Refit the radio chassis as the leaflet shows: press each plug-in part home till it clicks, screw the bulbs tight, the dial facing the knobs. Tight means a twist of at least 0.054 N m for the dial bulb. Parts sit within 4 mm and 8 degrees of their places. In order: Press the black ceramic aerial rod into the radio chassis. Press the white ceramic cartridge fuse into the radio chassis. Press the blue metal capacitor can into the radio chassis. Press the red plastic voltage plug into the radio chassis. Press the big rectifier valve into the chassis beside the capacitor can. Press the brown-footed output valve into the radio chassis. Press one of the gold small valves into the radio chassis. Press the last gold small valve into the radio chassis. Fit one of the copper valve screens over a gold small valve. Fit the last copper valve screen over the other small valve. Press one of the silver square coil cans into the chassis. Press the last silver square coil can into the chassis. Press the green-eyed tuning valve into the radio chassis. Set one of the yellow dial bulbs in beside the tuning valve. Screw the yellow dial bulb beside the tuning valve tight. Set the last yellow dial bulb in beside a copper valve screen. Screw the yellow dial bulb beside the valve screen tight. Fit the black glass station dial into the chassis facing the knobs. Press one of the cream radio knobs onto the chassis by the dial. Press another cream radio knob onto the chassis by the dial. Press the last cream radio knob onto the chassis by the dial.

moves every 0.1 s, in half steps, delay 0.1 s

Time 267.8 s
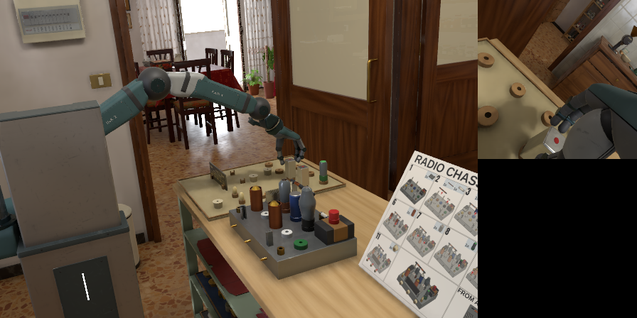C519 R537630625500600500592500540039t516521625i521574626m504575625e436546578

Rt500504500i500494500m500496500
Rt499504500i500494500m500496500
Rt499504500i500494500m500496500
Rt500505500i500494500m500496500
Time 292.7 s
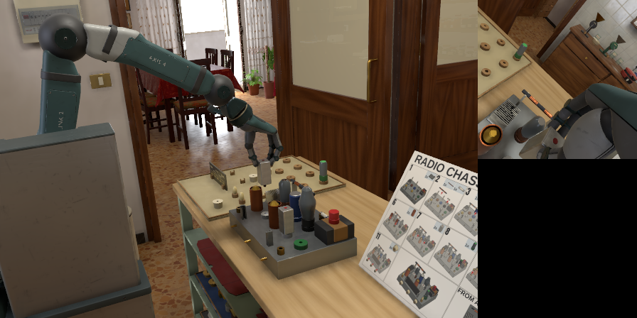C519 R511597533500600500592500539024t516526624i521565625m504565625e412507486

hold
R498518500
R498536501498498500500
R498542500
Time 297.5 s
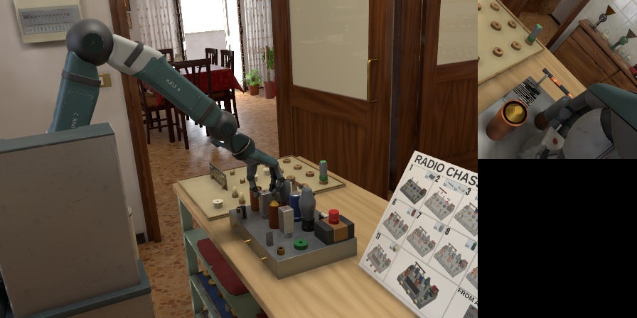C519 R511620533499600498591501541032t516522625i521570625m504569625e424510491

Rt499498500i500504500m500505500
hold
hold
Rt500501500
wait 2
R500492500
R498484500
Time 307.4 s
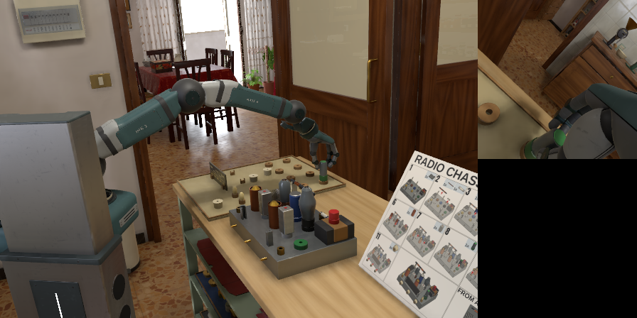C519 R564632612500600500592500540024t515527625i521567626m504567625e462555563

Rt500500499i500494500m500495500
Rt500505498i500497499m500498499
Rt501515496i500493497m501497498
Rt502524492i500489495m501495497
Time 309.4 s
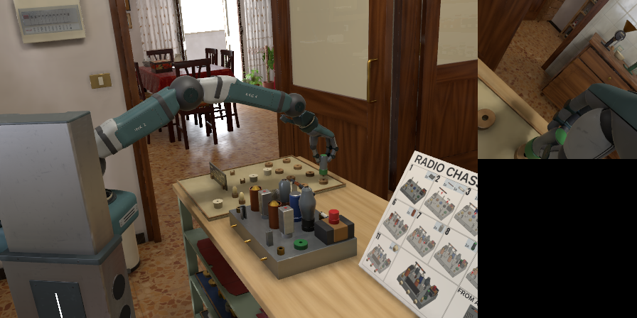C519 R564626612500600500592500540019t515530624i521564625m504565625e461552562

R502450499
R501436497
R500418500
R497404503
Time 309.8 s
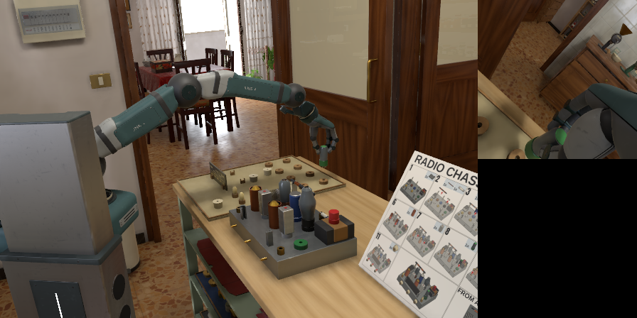C519 R565615612500600500592500540019t515530624i521564625m504565625e459549561

R494400500
R494404489
R490416461500504500500
R484434433500508500500
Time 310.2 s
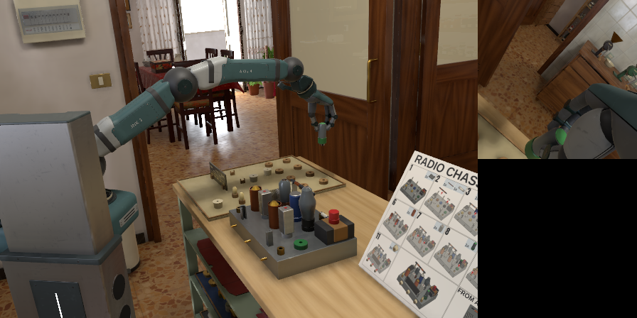C519 R563594610500600500592500540019t515530624i521564625m504565625e456543559

R476460415501510502500
R473484408499512503500
R473496401500514500500i499490497
R472500399500514500500t502519494i499488496m500493497
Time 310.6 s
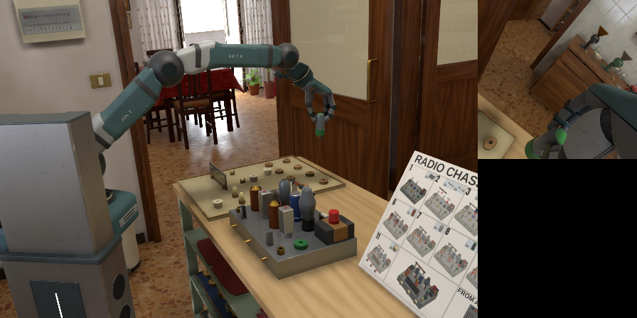C519 R558586592500600500595500532019t515530624i521564625m504565625e447529550

R472500399498514501500t502521493i499487496m500492497
R473500401498514501500t502522493i500486496
R472502399499514503500
R472500398499516503500
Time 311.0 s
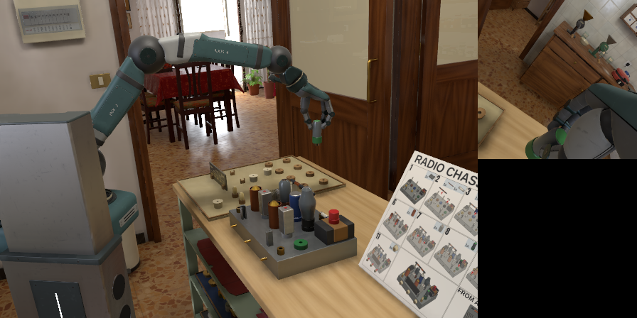C519 R552587571500600500598500522018t515531624i521564625m504565625e438520541

R474500399500516500500
R475500401500516500500
R474500399498516501500t502518494i498488496
R473498397498518501500t502520493i498487496
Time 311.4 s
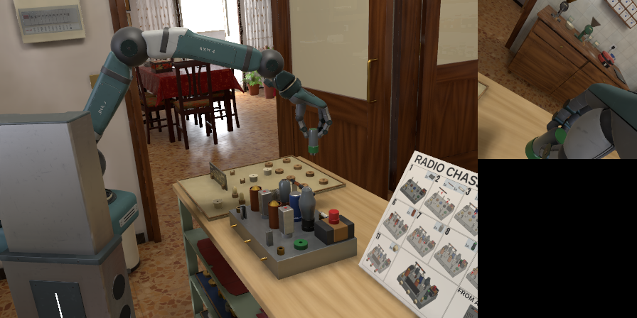C519 R546587550500600500600500509018t515531624i522563625m504565625e431515534

R474498399501518502500t502521492i499486495m501491497
R475498401501518502500
R474498399498518501500
R473498395498518501500
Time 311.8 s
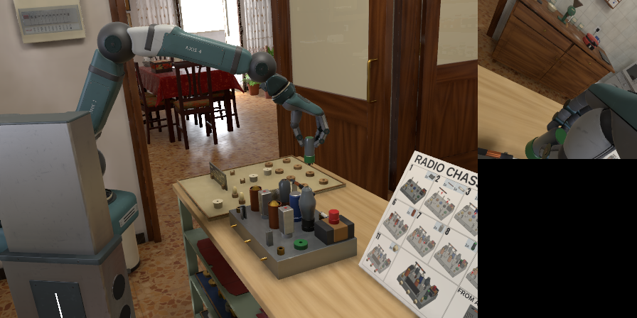C519 R541587529500600500600500496018t515531624i522563625m504565625e425512529

R471498396500520500500
R472502398500520500500
R470502398498520501500
R468508399498520501500
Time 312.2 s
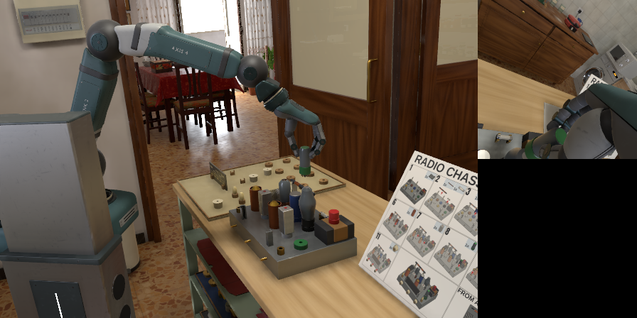C519 R535587508500600500598500481018t515531624i522563625m504565625e421511525

R471528406498518501500
R476552421498514501500
R487578452500508500500
R494590479500504500500
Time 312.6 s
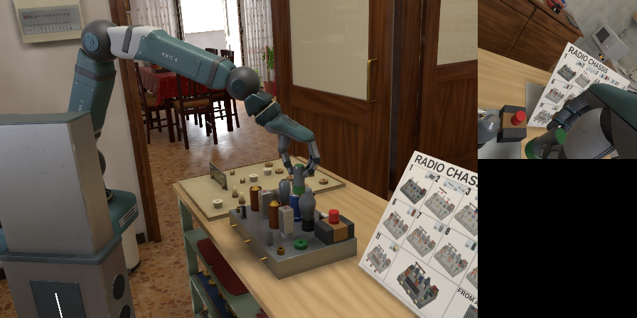C519 R529595490500600500595500469018t515531624i522563625m504565625e423512521

R497586491t502518494i498488496m500492497
R498574494t502516495i499490497m500493497
R499556496t502514496i499491497m500494497
R497540499500500500500
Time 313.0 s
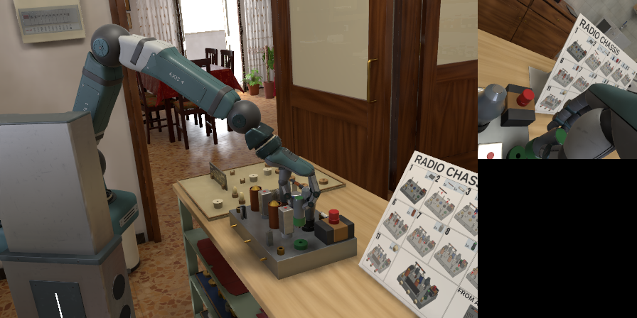C519 R529612488500600500595500468018t516531624i521563625m504564625e429515518

R500520500t501515496m500494498
hold
hold
hold
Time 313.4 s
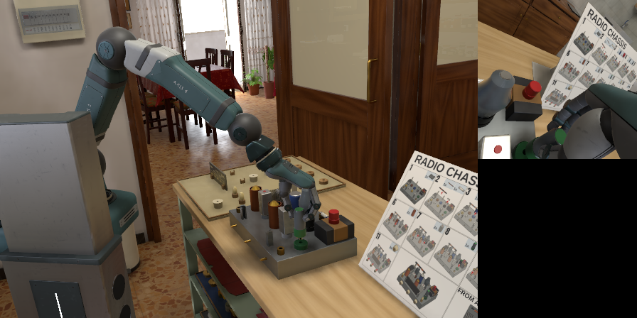C519 R529616488500600500595500468018t516530624i521563625m504564625e430516518

R499502504
R498506507499498498500
R498506507
R500504506500498500500
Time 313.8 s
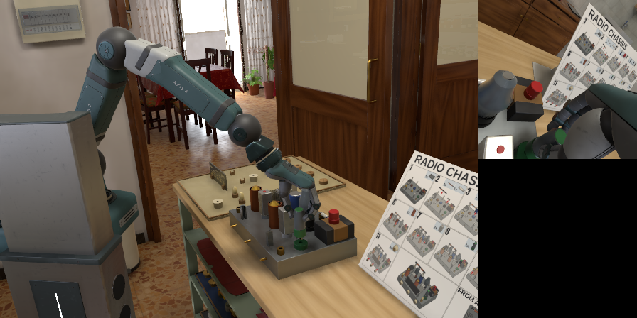C519 R529617489500600499595499469018t516530624i521563625m504564625e430516518

hold
hold
R500500500
hold
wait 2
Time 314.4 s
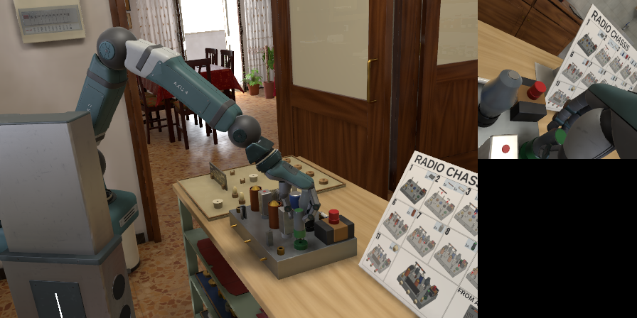C519 R529618490500600499595500469018t516530624i521563625m504564625e430516518

R499502498
hold
R500504500499498498500
R500504500
R500504500500500500500
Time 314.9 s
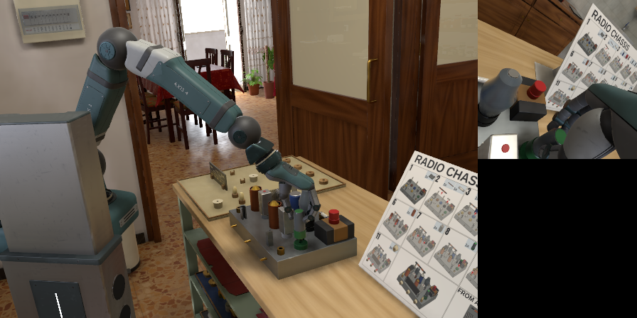C519 R529618490501600499595499470018t516530624i521563625m504564625e431516518

R502504499
R502504499
R501504502
R500506500
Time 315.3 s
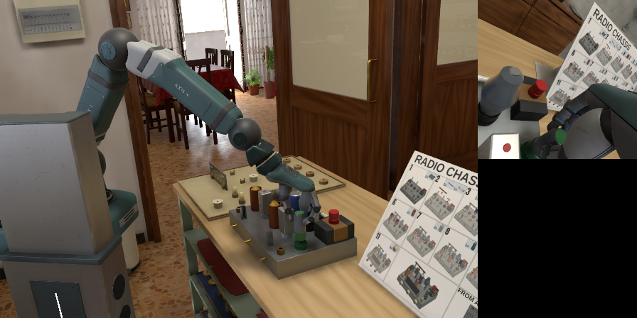C519 R529619490500600499595499470018t516530624i521563625m504564625e431516518

R500506500
R498506501
R499506503t500515495
R501508502t500518494i499490497
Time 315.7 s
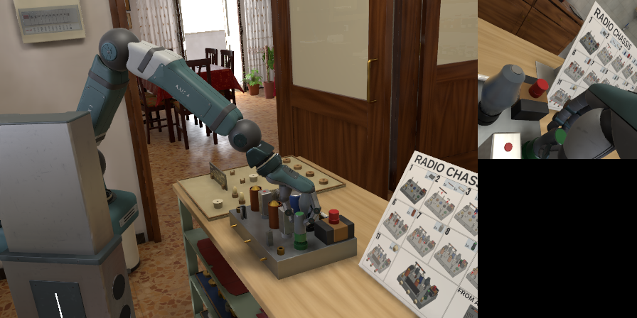C519 R529620490501600499595499470018t516530624i521563625m504564625e432517518

R500508500t501520493i499488496m501493497
R500508500t501522493i499487496m501492497
R500500500
hold
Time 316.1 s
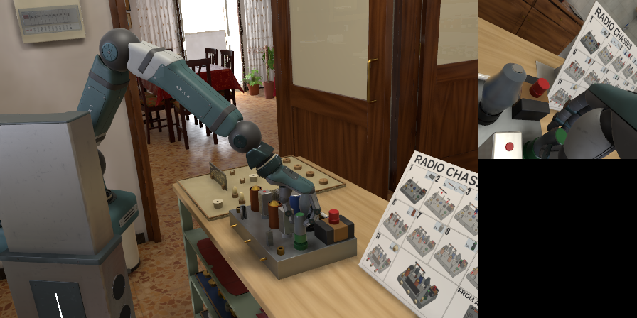C519 R529620490501600499595499470018t515531624i521563625m504564625e432517518

Rt502522492
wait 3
Rt501515495i499490497m500493498
R500502500i499491497m500494498
R500504500
Rt501516495i500490497m501493497
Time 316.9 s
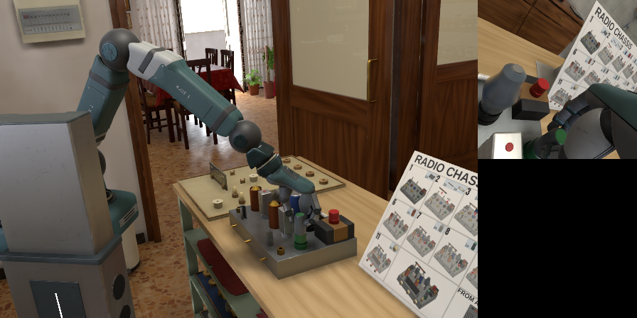C519 R529620490501600499595499470018t515530624i521563625m503565625e432517518

R498506501t502518494i500489496
R498508501t502521493i499487496m501492497
Rt502522492
R500510500
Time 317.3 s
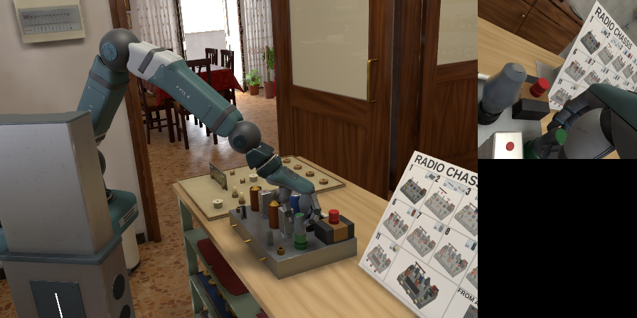C519 R529621490501600499595499470018t515531624i521563625m504564625e432517518

Ri499487495
R498510501
R499512503
R498512501
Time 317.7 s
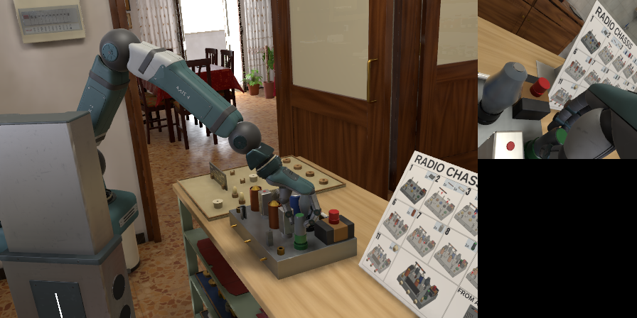C519 R529621490501600499595499470018t515531624i521563625m504564625e432517518

R498514501
R498514501
R499514503
hold
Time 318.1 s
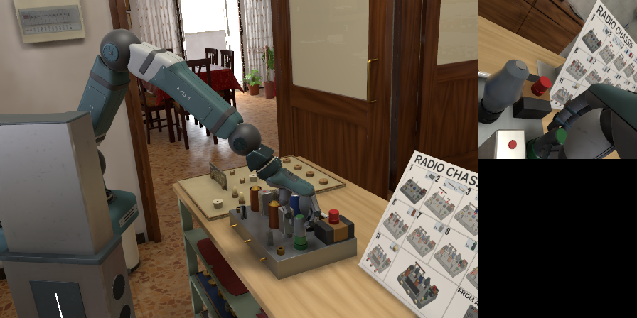C519 R529622490501600499595499470018t515531624i521563625m504564625e433517518

R500514500
hold
R499514503
R501500502
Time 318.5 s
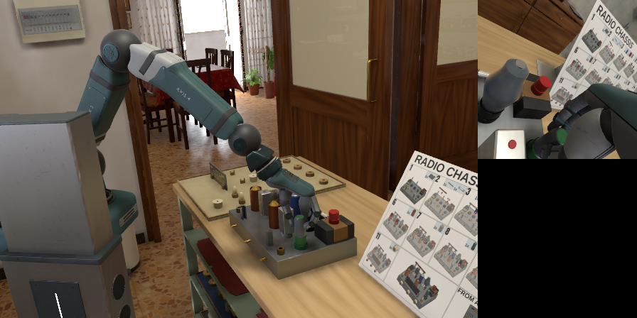C519 R529622490501600499595498470018t515531624i521563624m504564625e433517517

hold
hold
hold
hold
hold
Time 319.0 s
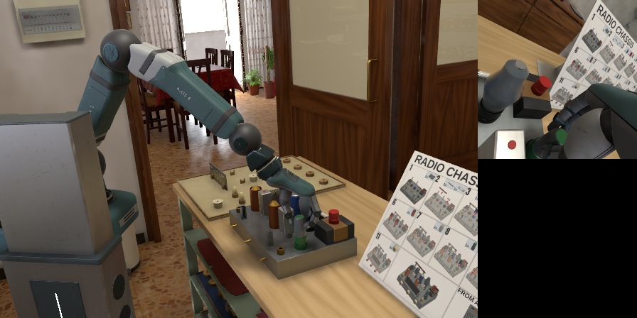C519 R529622490501600499595499470019t515530624i521564625m504565625e433517518

R499502503t501512497i500493498m500495498
Rt500501500i500499500m500499500
Rt500498500i500502500m500502500
Rt500496500i500504500m500504500
Rt500490500i500509500m500509500
Ri500510500m501509500
R500500500t501494500i500506500m501505500
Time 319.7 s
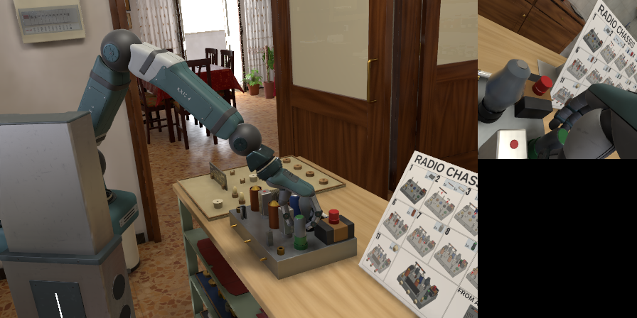C519 R529622490500600499595499470036t514522624i521572625m504573625e433517518

hold
hold
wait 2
R500484500
R499466498
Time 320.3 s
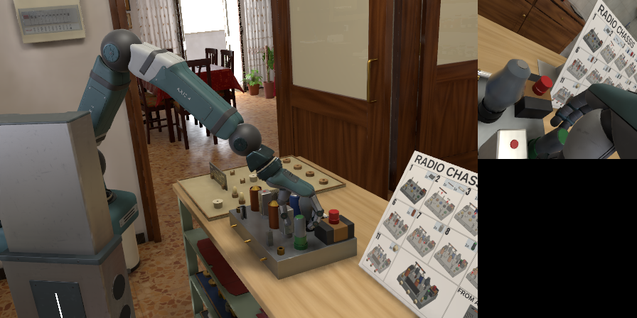C519 R529622490500600499595499470040t515520624i521574625m504575625e432517518

R499446498
R497434503
R490434525501498502500
R479440548501494502500
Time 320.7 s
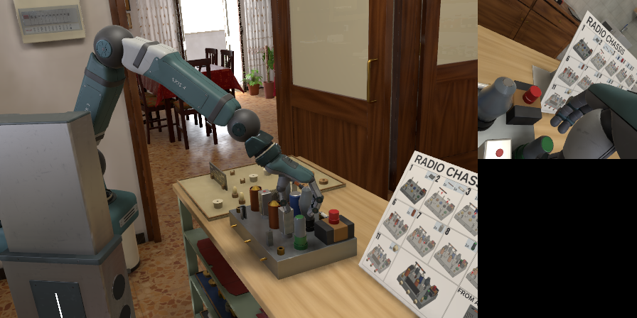C519 R528610491501600499595499470040t515520624i521574625m504575625e425513520

R470464570500488500500
R466488589500484500500
R465498598501482502500
R464500602501482502500
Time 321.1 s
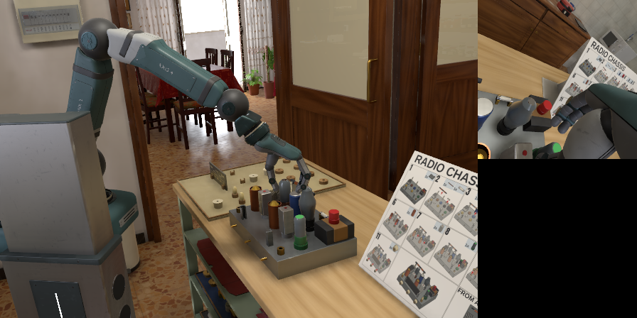C519 R522604506501600499598499479040t515520624i521574625m505575625e416509526

R464500602503480501500
R465502602500480500500
R466502601500478500500
R468502601501478502500
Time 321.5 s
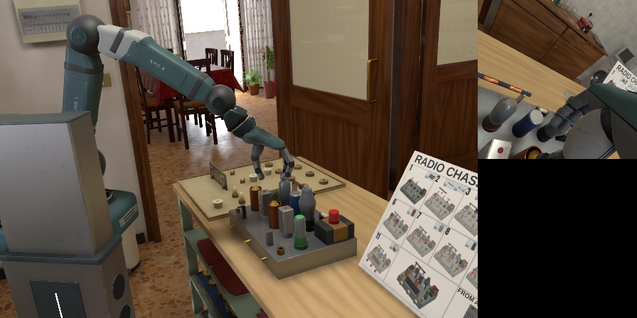C519 R514604527501600499600499494040t515520624i521574625m505575625e408507531

R466500601501478502500
R463500605503476501500
R461498605502476499500
R461498603500476500500
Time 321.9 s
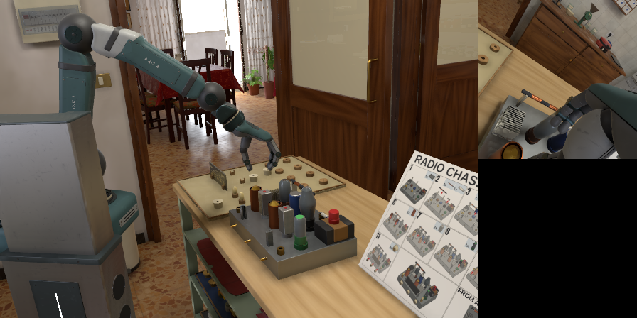C519 R506604547500600499599500511040t515520624i521574625m505575625e402506533

R463498605501474502500
R463502605501474502500
R464514600502476499500
R465530591502478499500
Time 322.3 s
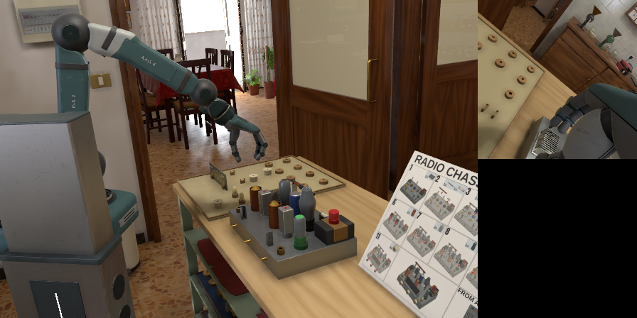C519 R499604568500600499595500530040t515520624i521574625m505575625e400505534

R471560572501482502500
R480584550501488502500
R489586529
R497576514502498499500
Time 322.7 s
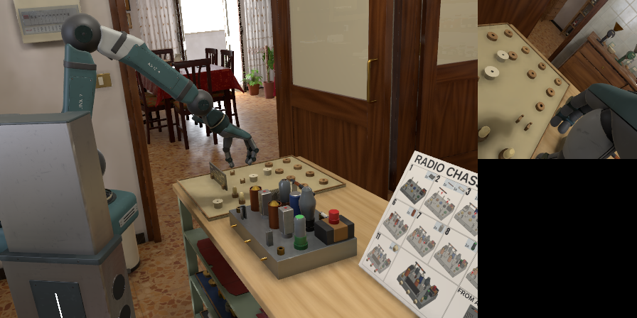C519 R493617580500600499591500541040t515520624i521574625m505575625e409507539

R499558504
R499542503
R499522503
hold
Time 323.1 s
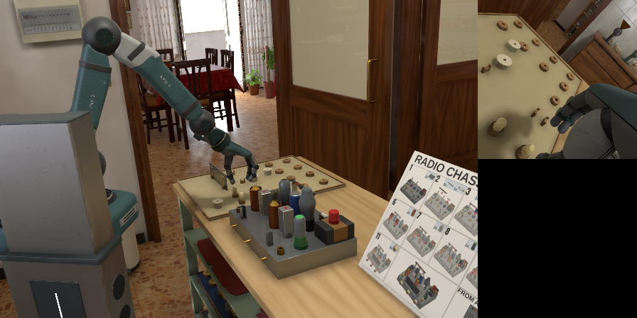C519 R493629581500600500591500541040t515520624i521574625m505575625e416510543

hold
hold
Rt500499500i500502501m500499500
Rt500492501i499509502m500491496
Rt500481502i497518502m500476479
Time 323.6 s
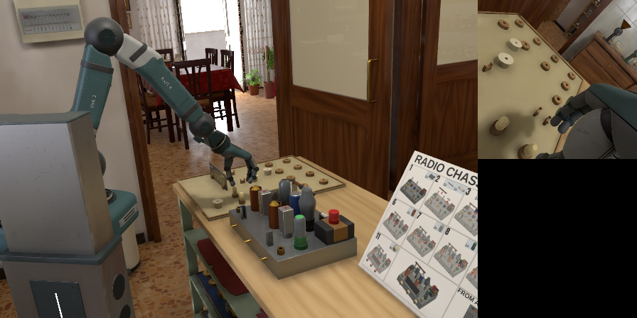C519 R493629581500600500591500541042t515518624i521578626m505572624e416510543

Rt500474500i495526499m501471459
Rt500477498i496521497m502480460
Rt500486497m501493476
Rm500498491
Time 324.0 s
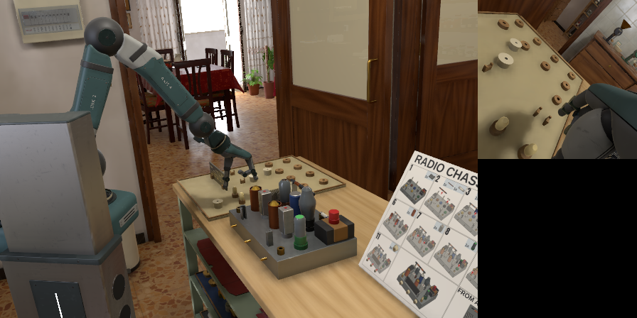C519 R493629581500600500591500541068t515490624i516604624m506543580e416510543

Rm500500495
Rm500501496
R500506500t500511501i499489501
R498514501
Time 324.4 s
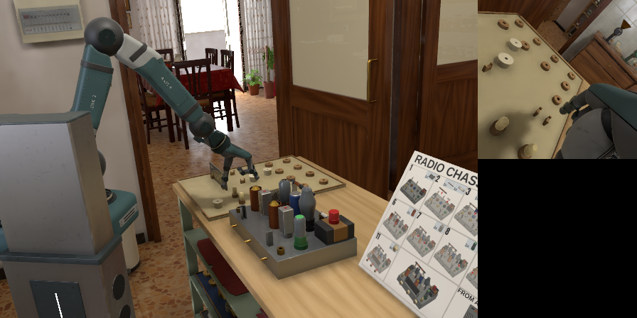C519 R493629581500600500591500541067t515490624i515602625m506544575e416510543

R499522503t500514501i500486501
R498524501t500512500i500487500
R500524500t500512500i500487500
R499524498t500512500i500489500
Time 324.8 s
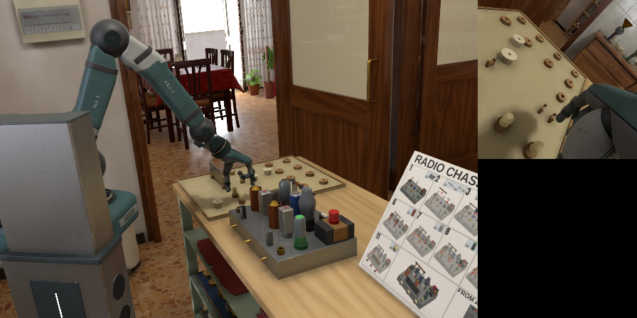C519 R493634581500600500591500541041t515507624i515584625m506544575e420511545

R500524500t500511500i500488500
R498522501t500510500i500489500
R498522501t500509500i500495500
R499522498t500498500
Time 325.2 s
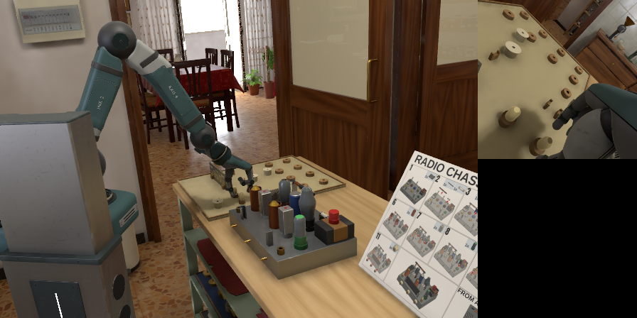C519 R493639582500600500591500541023t515520625i515572625m506544575e424513546

R499518498t501504499i501492499m500500499
R500508500t500504500i500497500m501500500
Rt500509499i500493499m500500499
Rt499502500i499502500m500500501
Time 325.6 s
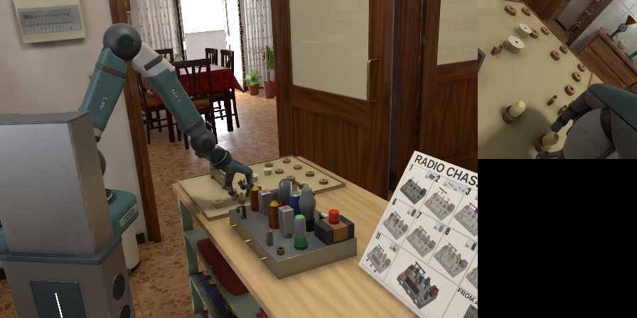C519 R493642581500600500591500541016t515524624i516567625m506544574e426514547

hold
Rt500503500i500497500
R503500501i500496500
Rt500504500
